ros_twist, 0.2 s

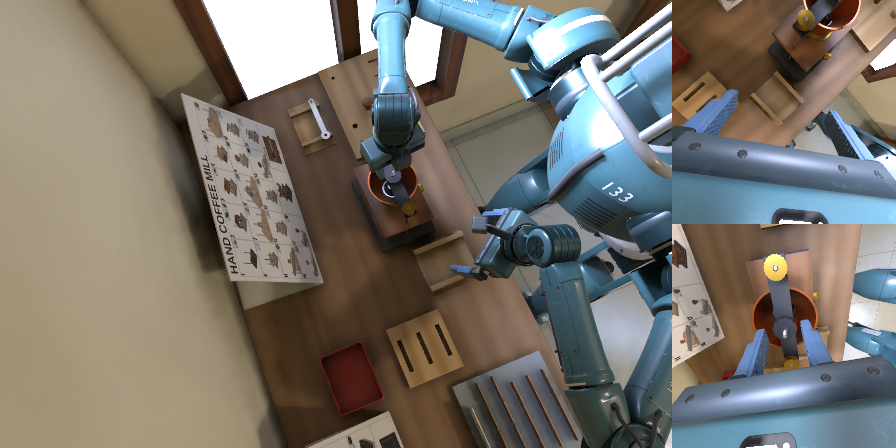R 394 -189 230, 1 0 -100, -100 -9 -1, 42. L 317 17 238, 28 -41 -87, -82 -58 0, 110. Base. Camera 576 215 1241, -3 -31 -95, -93 37 -9

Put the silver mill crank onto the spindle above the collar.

right_twist: {linear: {x: 0.032, y: -0.098, z: 0.040}, angular: {x: 0.00, y: 0.00, z: -0.04}}
right_gripper: {position: 0.042}
left_twist: {linear: {x: 0.000, y: 0.000, z: 0.000}, angular: {x: 0.00, y: 0.00, z: 0.00}}
left_gripper: {position: 0.110}
cmd_vel: {linear: {x: 0.000, y: 0.000}, angular: {z: 0.00}}
